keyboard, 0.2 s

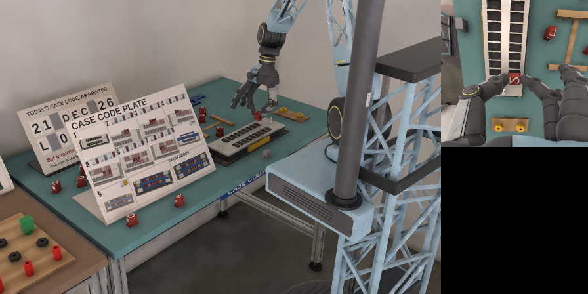R 137 737 1640, -15 98 -15, -73 -1 69, 18, tips 0 -22 175, 30 95 176, 0 19 177, -30 101 174. Base. Camera 830, 0 48 88, 100 0 0

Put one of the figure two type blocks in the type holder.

> f12 x15
